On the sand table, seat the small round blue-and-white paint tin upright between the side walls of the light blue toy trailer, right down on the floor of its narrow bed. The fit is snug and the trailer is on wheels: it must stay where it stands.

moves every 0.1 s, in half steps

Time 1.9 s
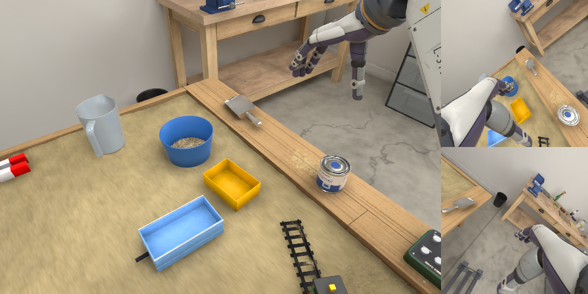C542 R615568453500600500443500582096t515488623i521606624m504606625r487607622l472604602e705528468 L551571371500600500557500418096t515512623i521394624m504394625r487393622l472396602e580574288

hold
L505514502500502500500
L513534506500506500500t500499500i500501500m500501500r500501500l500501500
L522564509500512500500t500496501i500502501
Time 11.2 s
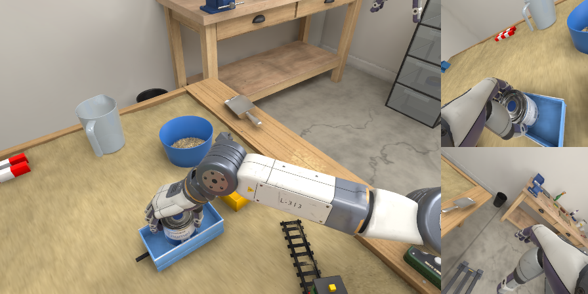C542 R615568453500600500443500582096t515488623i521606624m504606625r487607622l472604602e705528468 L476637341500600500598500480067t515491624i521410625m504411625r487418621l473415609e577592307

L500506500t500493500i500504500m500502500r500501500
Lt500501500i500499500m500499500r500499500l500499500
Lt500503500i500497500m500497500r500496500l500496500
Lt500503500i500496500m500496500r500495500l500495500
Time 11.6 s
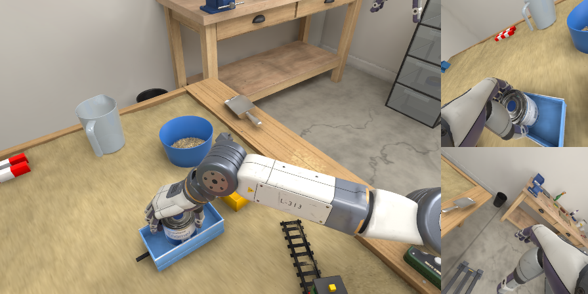C542 R615568453500600500443500582096t515488623i521606624m504606625r487607622l472604602e705528468 L476637341500600500598500480072t515495624i521407625m503408625r487415621l472411609e577592307

hold
Lt500511499i500492500m500492500r500488500l500492497
L500496500t500514499i500490499m500490500r500485500l500488495
L500492500i500495500m500493500r500487500
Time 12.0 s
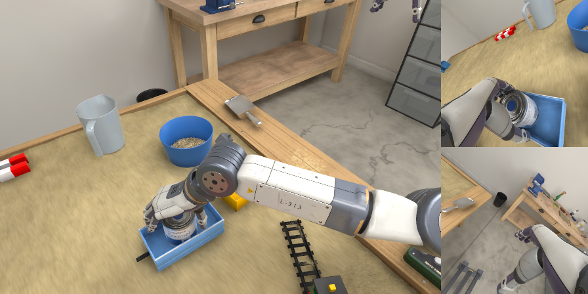C542 R615568453500600500443500582096t515488623i521606624m504606625r487607622l472604602e705528468 L476637341500600500598500480089t515504624i521399625m503400625r487404622l472404607e577592307

L500474500t500505500l500494497
L502452499
L504424499
L511408496
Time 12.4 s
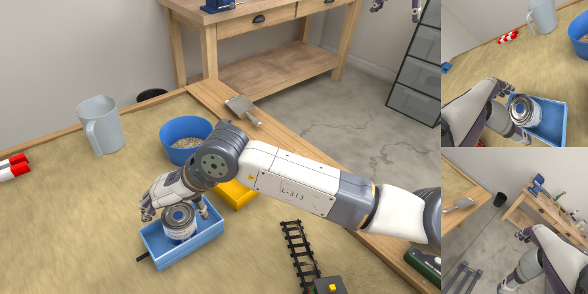C542 R615568453500600500443500582096t515488623i521606624m504606625r487607622l472604602e705528468 L476626341500600500598500480096t515509624i521398625m503398625r487398621l472399604e576589305

L523406493m501500500
L535416491
L534438494
L526460495
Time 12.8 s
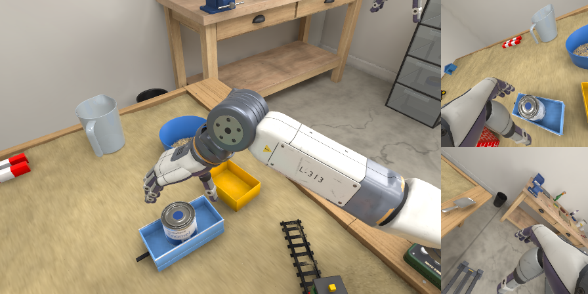C542 R615568453500600500443500582096t515488623i521606624m504606625r487607622l472604602e705528468 L482611339499600500598501480096t515509624i521398625m504398625r487398621l472399604e577583297

L515482499
hold
hold
hold
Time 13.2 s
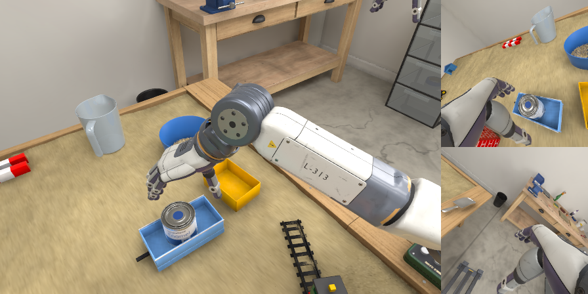C542 R615568453500600500443500582096t515488623i521606624m504606625r487607622l472604602e705528468 L483610339500600500598500480096t515509624i521398625m504398625r487398621l472399604e578583296

hold
hold
hold
hold
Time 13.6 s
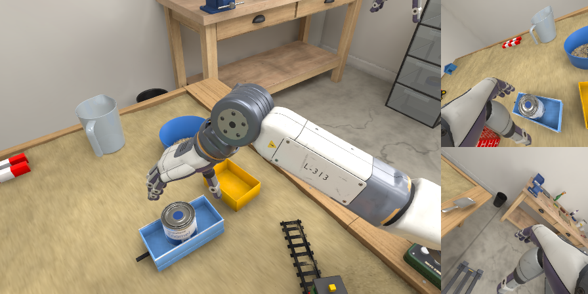C542 R615568453500600500443500582096t515488623i521606624m504606625r487607622l472604602e705528468 L483610339500600500598500480096t515509624i521398625m504398625r487398621l472399604e578583296

hold
hold
hold
hold
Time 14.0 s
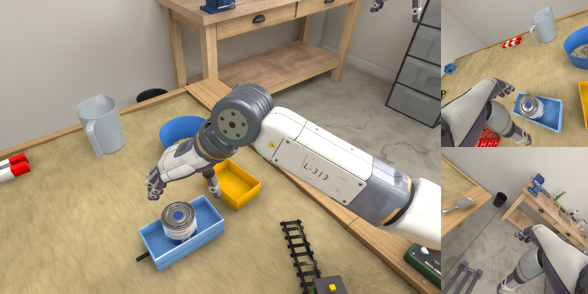C542 R615568453500600500443500582096t515488623i521606624m504606625r487607622l472604602e705528468 L483610339500600500598500480096t515509624i521398625m504398625r487398621l472399604e578583296

done
